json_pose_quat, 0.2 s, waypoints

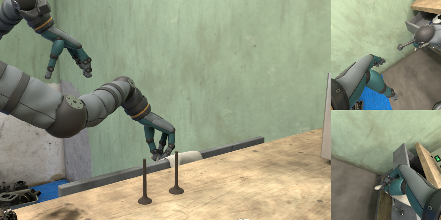R 601 -103 829, -1 0 -100, 97 -25 -1, 0, tips 14 40 125, 21 51 126, 4 50 125, -12 47 122, -28 49 109. L 430 93 1052, 0 0 -100, -100 0 0, 96, tips 15 12 123, 21 -106 124, 4 -106 125, -13 -107 122, -28 -104 102. Camera 75 -825 1123, 60 78 -18, 80 -60 0
{"right": {"position": [0.601, -0.103, 0.829], "rotation": [0.002, -0.791, -0.612, 0.003], "gripper": 0.000, "thumb": [0.014, 0.040, 0.125], "index": [0.021, 0.051, 0.126], "middle": [0.004, 0.050, 0.125], "ring": [-0.012, 0.047, 0.122], "little": [-0.028, 0.049, 0.109]}, "left": {"position": [0.430, 0.093, 1.052], "rotation": [0.001, 0.707, -0.707, -0.001], "gripper": 0.096, "thumb": [0.015, 0.012, 0.123], "index": [0.021, -0.106, 0.124], "middle": [0.004, -0.106, 0.125], "ring": [-0.013, -0.107, 0.122], "little": [-0.028, -0.104, 0.102]}}

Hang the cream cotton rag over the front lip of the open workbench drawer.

{"right": {"position": [0.601, -0.103, 0.831], "thumb": [0.019, 0.075, 0.107], "index": [0.019, 0.030, 0.117], "middle": [0.005, 0.041, 0.120]}}
